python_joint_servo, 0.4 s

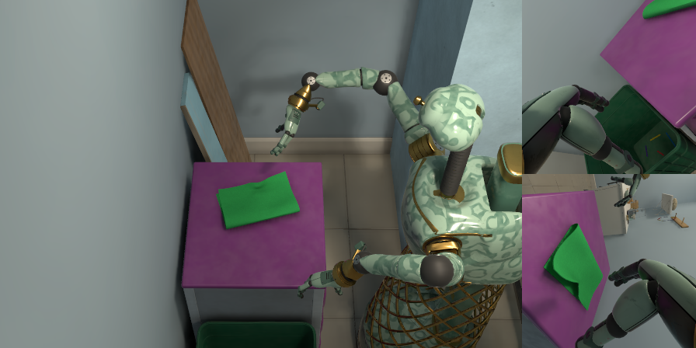R joints 131 61 41 72 -17 -55 -114, 490 -281 876, 59 8 -80, 5 99 14, 81, tips 13 -10 103, 18 88 105, 3 89 105. L joints 166 31 11 135 76 29 -92, 374 190 827, 0 0 -100, -100 0 0, 81, tips 13 10 103, 18 -89 104, 3 -90 105. Torso joints 513. Camera 473 1036 2456, 3 -60 -80, -100 -2 -2
right.servo_j([2.292, 1.057, 0.717, 1.252, -0.295, -0.966, -1.994])
right.gripper.move(0.081)
right.move_thumb(0.013, -0.010, 0.103)
right.move_index(0.018, 0.088, 0.105)
right.move_middle(0.003, 0.089, 0.105)
left.servo_j([2.900, 0.538, 0.198, 2.358, 1.333, 0.505, -1.610])
left.gripper.move(0.081)
left.move_thumb(0.013, 0.010, 0.103)
left.move_index(0.018, -0.089, 0.104)
left.move_middle(0.003, -0.090, 0.105)
torso.move(0.513)

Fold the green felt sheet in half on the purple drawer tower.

right.servo_j([2.452, 1.132, 0.533, 1.445, -0.211, -0.755, -1.953])
right.gripper.move(0.056)
right.move_thumb(0.013, 0.008, 0.105)
right.move_index(0.018, 0.076, 0.106)
right.move_middle(0.003, 0.074, 0.105)
left.servo_j([2.906, 0.536, 0.197, 2.357, 1.346, 0.503, -1.619])
torso.move(0.512)
